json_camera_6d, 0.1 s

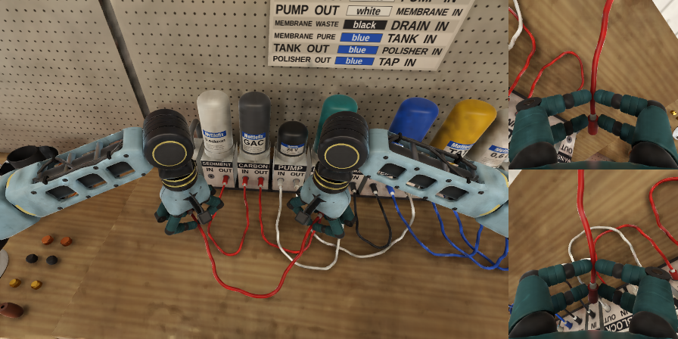R 131 113 500, 1 69 72, -76 -46 46, 2, tips 19 -9 109, 19 10 109, -19 13 109, -19 -13 109. L -127 109 502, -1 69 72, -81 42 -41, 2, tips 19 8 109, 19 -10 109, -19 -13 108, -19 13 108. Base. Head 0 45. Camera 567, 0 -71 -71
{"right": {"position": [0.131, 0.113, 0.500], "rotation": [-0.650, 0.552, -0.523, -0.760, -0.462, 0.457], "gripper": 0.002, "thumb": [0.019, -0.009, 0.109], "index": [0.019, 0.010, 0.109], "middle": [-0.019, 0.013, 0.109], "ring": [-0.019, -0.013, 0.109]}, "left": {"position": [-0.127, 0.109, 0.502], "rotation": [0.588, 0.587, -0.557, -0.809, 0.420, -0.412], "gripper": 0.002, "thumb": [0.019, 0.008, 0.109], "index": [0.019, -0.010, 0.109], "middle": [-0.019, -0.013, 0.108], "ring": [-0.019, 0.013, 0.108]}, "base": [0.000, 0.000, 0.000], "head": [-0.001, 0.785]}

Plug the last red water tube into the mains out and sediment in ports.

{"right": {"position": [0.130, 0.113, 0.500], "rotation": [-0.650, 0.552, -0.522, -0.760, -0.462, 0.457], "gripper": 0.000, "thumb": [0.019, -0.006, 0.107], "index": [0.019, 0.005, 0.106], "middle": [-0.019, 0.010, 0.107], "ring": [-0.019, -0.010, 0.107]}, "left": {"position": [-0.127, 0.109, 0.502], "rotation": [0.588, 0.587, -0.556, -0.809, 0.419, -0.413], "gripper": 0.000, "thumb": [0.019, 0.005, 0.108], "index": [0.019, -0.005, 0.106], "middle": [-0.019, -0.010, 0.106], "ring": [-0.019, 0.009, 0.106]}, "base": [0.001, 0.009, 0.001], "head": [0.000, 0.782]}
